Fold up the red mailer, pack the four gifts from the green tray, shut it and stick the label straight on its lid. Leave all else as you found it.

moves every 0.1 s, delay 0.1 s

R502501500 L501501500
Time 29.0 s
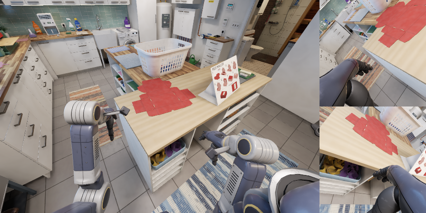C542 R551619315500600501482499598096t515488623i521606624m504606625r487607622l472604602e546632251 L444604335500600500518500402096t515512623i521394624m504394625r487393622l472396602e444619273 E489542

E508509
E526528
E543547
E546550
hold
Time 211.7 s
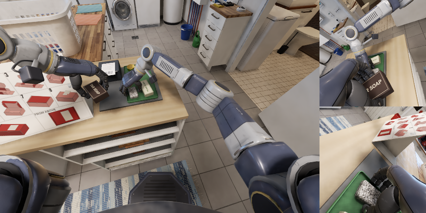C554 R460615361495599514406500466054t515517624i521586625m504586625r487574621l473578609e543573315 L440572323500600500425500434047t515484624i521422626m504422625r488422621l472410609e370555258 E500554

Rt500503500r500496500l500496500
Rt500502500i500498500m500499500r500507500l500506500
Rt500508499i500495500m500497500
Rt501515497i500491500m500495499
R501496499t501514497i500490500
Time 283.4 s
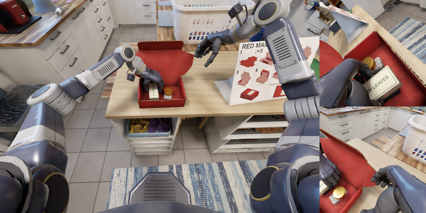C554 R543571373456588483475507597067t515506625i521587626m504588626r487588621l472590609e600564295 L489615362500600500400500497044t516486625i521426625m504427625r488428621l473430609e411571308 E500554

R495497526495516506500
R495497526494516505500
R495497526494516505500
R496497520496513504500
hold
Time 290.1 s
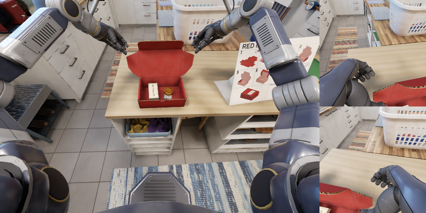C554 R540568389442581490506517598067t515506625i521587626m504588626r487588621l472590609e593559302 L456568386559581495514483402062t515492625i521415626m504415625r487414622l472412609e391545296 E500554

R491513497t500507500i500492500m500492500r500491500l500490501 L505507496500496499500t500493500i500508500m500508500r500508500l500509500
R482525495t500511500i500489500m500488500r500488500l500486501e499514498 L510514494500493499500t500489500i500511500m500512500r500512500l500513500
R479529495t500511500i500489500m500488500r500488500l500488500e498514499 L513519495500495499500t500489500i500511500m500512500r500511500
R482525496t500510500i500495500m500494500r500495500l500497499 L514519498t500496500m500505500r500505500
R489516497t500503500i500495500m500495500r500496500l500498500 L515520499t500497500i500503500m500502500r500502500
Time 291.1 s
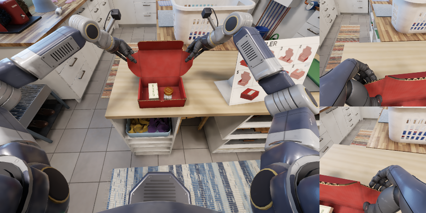C554 R531580388442581490506517598033t515523624i521571625m504571625r487573621l472575609e593566301 L465580384560580499520483404035t515479624i521428625m504428625r487427622l472425609e391548297 E500554

Rt500501500i500497500m500496500r500496500l500496500 Lt500496500i500505500m500504500r500504500l500505500
Rt500504500i500495500m500496500r500495500l500495500 Lt500495500m500505500r500505500
Rt500505500m500495500r500495500l500495500 Lt500495500m500505500r500505500l500505500
Rt500504500i500496500m500495500r500495500l500495500 Lt500495500i500506500m500505500r500505500l500505500
Rt500504500i500495500r500495500l500495500 Lt500496500i500505500m500505500r500505500l500505500
Rt500504500i500495500m500495500r500495500l500495500 Lt500495500i500506500m500505500r500505500l500505500
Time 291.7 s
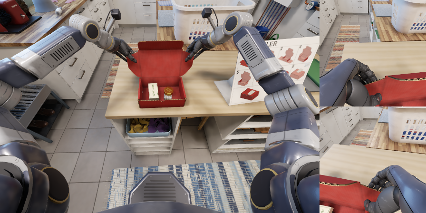C554 R531580388442581490506517598022t515528624i521565625m504565625r487566622l472568609e593566301 L465580385560580499520483404021t515472625i521437626m504435625r487434622l472433609e391548297 E500554

Rt500504500i500495500m500495500r500495500l500495500 Lt500496500i500506500m500505500r500505500l500505500
Rt500504500i500495500m500495500r500495500l500495500 Lt500496500i500506500m500505500r500505500l500505500
Rt500504500i500495500m500495500r500495500l500495500 Lt500495500i500506500m500505500r500505500l500505500
Rt500504500i500495500m500495500r500495500l500495500 Lt500495500i500506500m500505500r500506500l500505500
Rt500504500i500495500m500495500r500495500l500495500 Lt500495500i500506500m500505500r500506500l500505500
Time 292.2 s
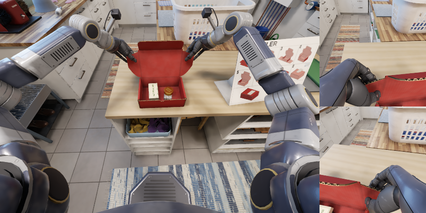C554 R531580388442581490506517598010t515533624i521558625m504558625r487559622l472561609e593566301 L465580385560580499520483404008t515466625i521444626m504442625r487441622l472439609e391548297 E500554

Rt500504500i500495500m500495500r500495500l500495500 Lt500495500m500505500r500506500l500505500
Rt500504500i500494500m500495500r500495500l500495500 Lt499495500m500505500r500500499l500505500
Rt500505500m500496500r500495500 Lt500496498i499504498m500501499r500502499l500508500
Rt500504498i500498498m500499499r500499499l501495500 Lt501490496i499507497m500502498r500502499
Rt501511496i499496497m500499498r501498499 Lt502483493i499510496m500503497l501501500
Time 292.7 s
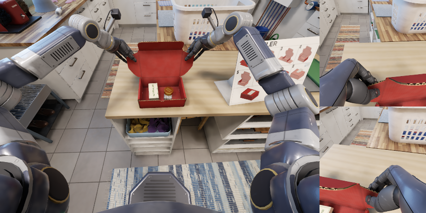C554 R531580388442581490506517598000t515536625i521551626m504552626r487553622l472553609e593566301 L465580385560580499520483404000t515463625i521449625m504447625r487446621l471449610e391548297 E500554

Rt501517493i499493496m501497497r501497499 Lt502482493l502501499
Rr501498499 Li499510496r501502499l502501499
R500500498501501500500r500498499 L500500498501499500500l502501499
R500500496501508502500r500498499 L500500497501492499500
R501500495500515503500m500496499 L500500495501485498500r500501500
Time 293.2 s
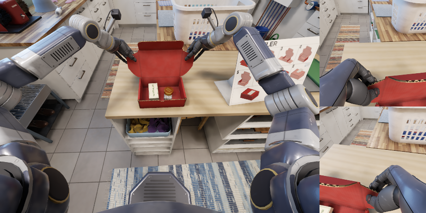C554 R531580387441580493511516598000t515538624i521552625m505553624r487553621l472551609e594567300 L465580384560580502525484404000t516462624i521449626m504447624r488447621l472448609e391547296 E500554

R501500494500517503500 L501500493501482497500
R500500494501518503500 L501500493502481496500t501483494l501500500
R499500494501518503500e506499495 L501500494502481496500
R499500494501518504500 L501500495502481497500
R499501495502518504500 L502501495502481497500e507489505
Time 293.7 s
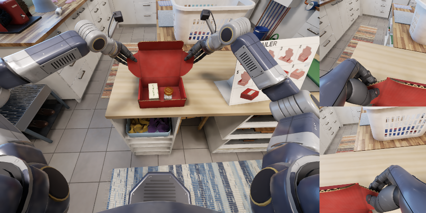C554 R531580386438578512538516591000t515538624i521551625m504552625r487553621l472551609e598568297 L465580383560576523551484416000t515462624i521450625m504448624r488446622l472446609e390542295 E500554

R499501495502518503500 L502501494502481496500e508491506
R499501494501518503500 L503501494502481496500m500501500r500502499e510493508
R498501494501518504500 L503500494503481496500e512495510
R498501495502518504500t502517494i500495498m500498499l501498499 L503501495503481496500e514497512
R498501495503518504500 L504501495504481496500e516498513
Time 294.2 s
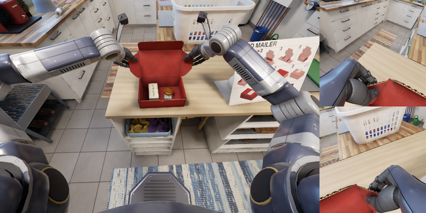C554 R530580384442573537567516573000t515537624i521550624m504551625r487552621l473552610e597569297 L466580381552571548578484440000t515462624i521450625m504447625r487447621l473446610e395539299 E500554

R497501494503518504500 L505501494505481497500
R497501494503518503500 L506501494505482497500t503483494i499509497l499502499
R496501494504518503500l499498499e487500510 L508501494507483496500
R495501494505518504500e487500510 L509501494510484495500e520519517
R493501494507516505500e486503509 L512502494512487495500e518532516
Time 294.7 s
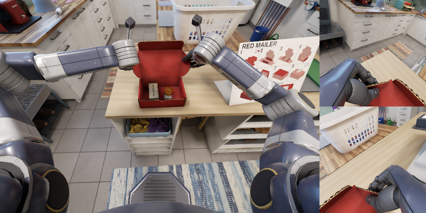C554 R529580382454566559586516549000t515538624i521551625m504552625r487552621l473551609e592570301 L469579379536560571593484466000t515462624i521450626m504447625r487447621l473447609e405541307 E500554

R491501494509515505500e485506509 L513502496513490495500t504482493l498500500e517536514
R487502494511512506500e485509507 L510501497509494496500e512524508
R484503493513509505500t502515494i499492497m500496498l500500501e487511505 L506501497505499499500e506512503
R487504487514504499500e491505503 L505503489506501505500t503484494i499511495l501501500e505513502
R491507479513500493500e497514497 L505506481509501509500e507521503
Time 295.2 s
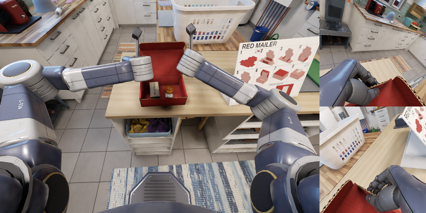C554 R526580379466549580594512533000t516540624i521555626m504554625r487552621l472550609e586574304 L471580377529548583596488474000t516460624i522447627m504446625r487447621l471447609e409553310 E500554

R495509476511499493500t501513495i499488496m500494498l500499500e499524491 L506508477510501508500e506528502
R496510476510499496500e499528488 L506510477509501505500e505531499
R496511477508498499500e499529485 L506512478508501502500t502487495m501504499e503533496
R496514478507498501500t500512496i499490496m501495498e499532482 L505514479507501500500e502536493
R496516480506498502500e499532480 L505516480506502499500e501538490
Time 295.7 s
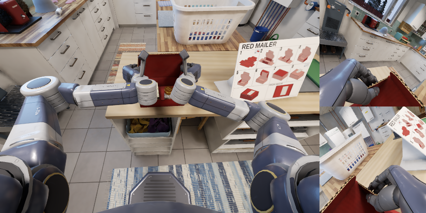C554 R526584368469535588594500533000t517540623i521555626m504554626r488551621l472549609e586589297 L472584366524535590597500474000t517460624i522446626m504446626r487447621l472448609e411570309 E500554

R496518482505498502500e498532478 L504518482505502498500e501538488
R496519484505498502500t500512495i499488495m500494496e497530477 L504518485505502498500e501534487
R496518487504498502500e496526477 L504518487504501499500e502530487
R496517490503498501500e497521479 L504517490504501499500e502526487
R496516491503498501500i500489496m500494497r500499499e497517481 L503516492503502500500e501524486
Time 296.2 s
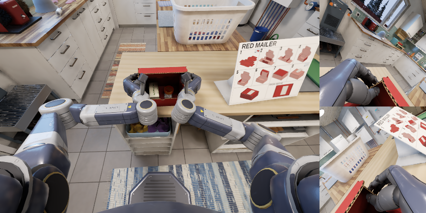C554 R526590361468525591594500533000t516540623i521555626m504554625r488551621l472549609e586603285 L472589359525525593597500474000t517460624i522446626m504445626r487447621l472448609e411587303 E500554

R496516492503499501500e498515482 L503516493502502500500e500523485
R496515493502499501500e498513484 L503515494502501499500e501521486
R496510495e499507490 L503511496t500487495m500506497e501513491
hold
R496503500499498500500 L502504500499502501500
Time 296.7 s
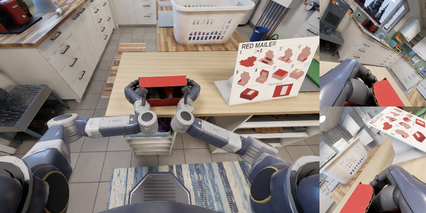C554 R526595358468520593595500532000t516540623i522555626m504554625r487551621l472549609e585608278 L472594356526519595597500474000t517460624i522446626m504445626r487447621l472448609e411596297 E500554

hold
hold
Lt500490496i498511496m500504498
R495503499499498499500t499511496i498488496 Lt500497499i499504499m500501499r500501500
Lt500501500i500499500m500499500r500499500l500499500
R496503500 Lt500502500i500498500m500498500r500497500l500497500
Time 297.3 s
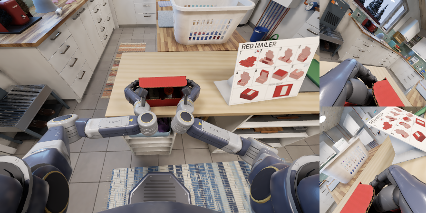C554 R526595358468520593595500533000t516540624i522555626m504554625r487551620l472549609e585609278 L472595356526519595596500473001t517461624i522445627m504445626r487447621l473448609e411596297 E500554

Lt500503500i500496500m500497500r500496500l500496500
L502503501t500505500i500497499m500496500r500495500l500495500
Ri499487495m501495498 Lt499512500i500489498m500490499r500488500l500486500
Lt499520500i499479497m500483498r500480500l499482501
Lt499524500i498474496m501471497r500478500l499480501
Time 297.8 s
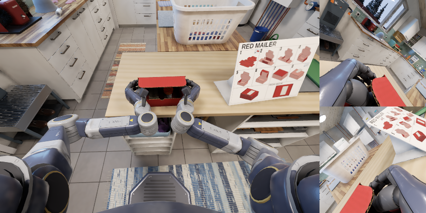C554 R525595358467520592594500534000t516539624i522553626m504553625r487551621l472549609e585608277 L473595356527520594596500472034t516477624i522427625m504429625r487429622l472430610e411596297 E500554

Rt500513495i498490496 Lt499516501i498481499m500480499l499483500
L499501499t500508500i499494501m500492500r500492500l501488499
Li500502502
Lt500501500m500503501r500498500
Lm500502501l500499500
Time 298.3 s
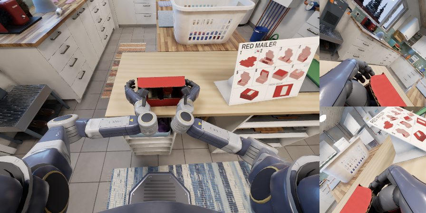C554 R525595358467520592594500534000t516539624i521553626m504553625r487551621l472549609e585608278 L473595356527521594596500472058t515489624i521417625m504416625r487417621l473415609e411596297 E500554

hold
Le502513491
Le505526480
Le508530475
Le510528474
Le512527474
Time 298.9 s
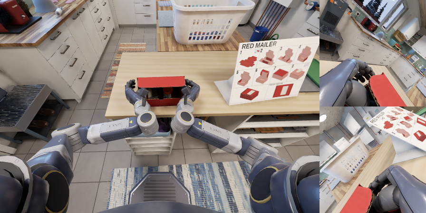C554 R525595358467520592594500534000t516539624i521553626m504553625r487551621l472549609e585608278 L473595356527521594596500472057t515490625i521417625m504417625r487416621l473415609e414607287 E500554

Le515525473
Le517523473
Le518521473
L500501497e519519474
L499499487e513513477
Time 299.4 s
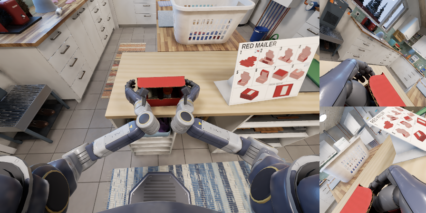C554 R525595358467520592594500534000t516539624i521553626m504553625r487551621l472549609e585608278 L473595356527521594596500472057t515490625i521417625m504417625r487416621l473415609e423620272 E500554

L498498476
L494499468
L490500465
L482499469e483500476
L473499475
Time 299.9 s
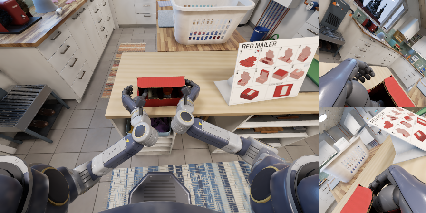C554 R525595358467520592594500534000t516539624i521553626m504553625r487551621l472549609e585608278 L469594340527521594596500472057t515490625i521417625m504417625r487416621l473415609e421624257 E500554

L467500481
L470499488497504502500
L477496493495508504500
L485494498493512505500
L492492502491514506500
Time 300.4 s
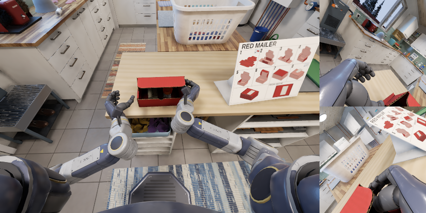C554 R525595358467520592594500534000t516539624i521553626m504553625r487551621l472549609e585608278 L456592335534526590593502464057t515490625i521417625m504417625r487416621l473415609e396611256 E500554

L495491504491515507500
Rm500496499r501498499 L496491503491515507500
L496490503492515506500
L496490504492515506500e475470501
L497491504491515506500e474464503
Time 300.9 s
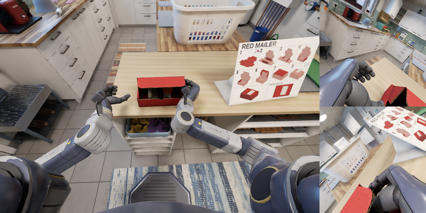C554 R525595358467520592594500534000t516539624i521553626m504553625r488551620l472549609e585608278 L455587337553544572579505439057t515490625i521417625m504417625r487416621l473415609e383597254 E500554

L497491504491515506500e476460503
L497491504491515506500e477458501
L498491503492515507500e480456501
L501491504493515507500
L504491504493515508500
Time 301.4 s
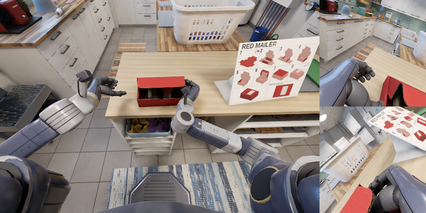C554 R525595358467521592594500534000t516539624i521553626m504553626r488551620l472549609e585608278 L454582339564563545556502417057t515490625i521417625m504417625r487416621l473415609e372576255 E500554

L510490505495515509500
L514490505497515510500
L515491505497515510500
L515490505497514511500e503466524
L515489505498514511500e505468524
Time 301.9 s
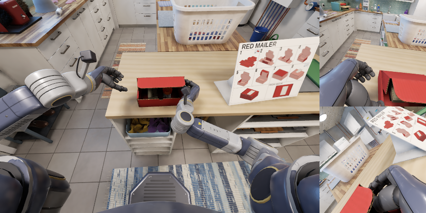C554 R525595358467521592594500534000t516539624i521553626m504553626r488551620l472549609e585608278 L460577341561576524533504406057t515490625i521417625m504417625r487416621l473415609e371557266 E500554

L516490505498515510500e507474522
L516491505498515510500
L515491506498514511500
L515490505497514511500
L517490505497515510500
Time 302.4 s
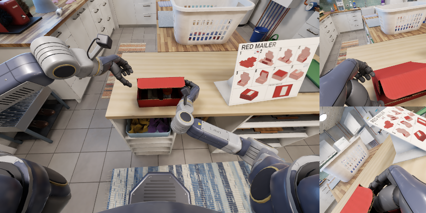C554 R525596358467521592594500534000t515539624i521553626m504553626r488551620l472549609e585609277 L468572343546589503502503400057t515490625i521417625m504417625r487416621l473415609e377545278 E500554

L524494507498513510500e523493535
L532498509498511511500e531493542
Rt501512496m500496498 L542503511497509511500e540486545
L549506513497506510500e547480543
L551508513497505509500e552482539
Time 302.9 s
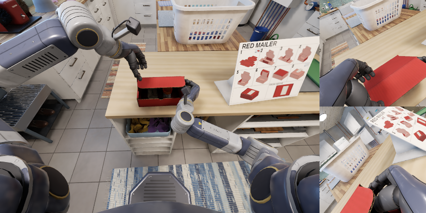C554 R525595358467521592594500534000t516538624i521553626m504553625r488551620l472549609e585608277 L487571348527596490483495402057t515490625i521417625m504417625r487416621l473415609e395538300 E500554

L546508511498505509500
L528512506
L509516501500501501500
L498517499
R499501499 L497516499
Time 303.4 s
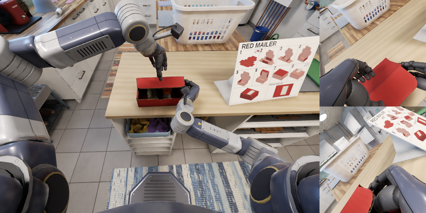C554 R525595358467521592594500534000t516538624i521552626m504552625r488551620l472549609e585608277 L499577351518597487478491403057t515490625i521417625m504417625r487416621l473415609e409537309 E500554

L499510499
L500504499
hold
hold
hold
hold
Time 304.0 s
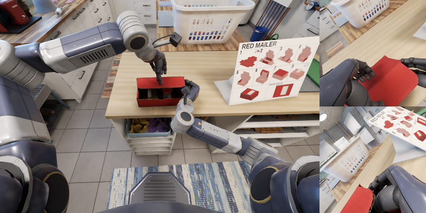C554 R525595358467521592594500534000t516538624i521553625m504553625r488551620l472549609e585608277 L499580351519597487478491403057t515490625i521417625m504417625r487416621l473415609e408539309 E500554

hold
L499500499
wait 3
Rt500507498i500496498m500498499r500499500
Rt500501500i500499500m500499500r500499500
Rt500498500i500502500m500502500r500502500l500502500
Rt500497500i500503500m500503500r500503500l500503500
Rt500496500i500504500m500504500r500505500l500505500
Rt500493500i500511500m500509500r500509500l500512500
Rt500488500i500514500m500513500r500514501l500516500
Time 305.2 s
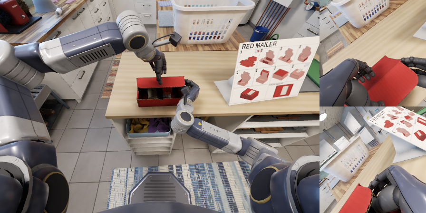C554 R525595358466521592594500534010t516533624i521558626m504558625r488556620l473555609e585608277 L499580351519597487478491403057t515490625i521417625m504417625r487416621l473415609e408539308 E500554

Rt500491500m500512500r500513501
Rr500509501l500509500
Rl500506500
hold
hold
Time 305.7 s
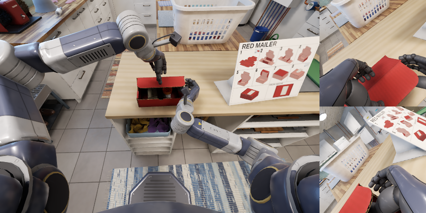C554 R525595358466521592594500534031t516524624i521570626m504570625r488570622l473572609e585608277 L499580351519597487478491403057t515490625i521417625m504417625r487416621l473415609e408539308 E500554

R501500492t499500500e498505493 Lt500499500
R502498481e495515479 Lt500499499
R506498469e496520465 L500501499
R514498461e508511464
R525498464e527493470
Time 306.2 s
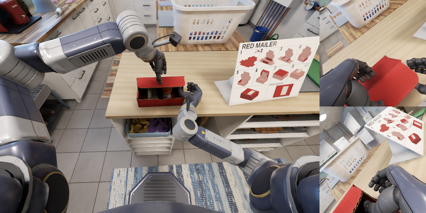C554 R528594346466521592594500534031t515524624i521570626m504570625r488570622l473572609e585614265 L499580351519597487478491403056t515489624i521417625m504417625r487416621l473415609e408539309 E500554

R538499473e545476473
R539499484499498498500e545471473 Lt500501501
R529496493496496494500e530479475
R516492499493494490500e517485485
R506490503492492487500e513485500
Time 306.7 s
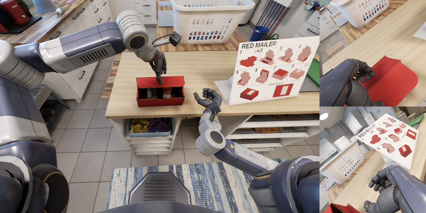C554 R544592339463531588591493541031t515524624i521570626m504570625r488570622l473572609e603603252 L499580352519597487478491403057t515489625i521417625m504417625r487416621l473415609e408539309 E500554

R501489505491491486500e513483511
R501489506491490486500e512479515
R501489506491490486500e514475517
R501489505491491486500e514472520
R501489505492491486500e513469519
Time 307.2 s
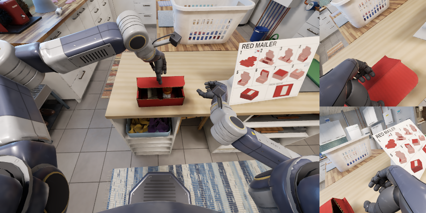C554 R544587342460553574580480557031t515524624i521570626m504570625r488570622l473572609e611591259 L499580352519597487478491403057t515490625i521417625m504417625r487416621l473415609e408539309 E500554

R500489505492491486500
R500489506491491486500
R500489506491491486500
R500490506491491486500e508462515
R499490505491490486500e506461513
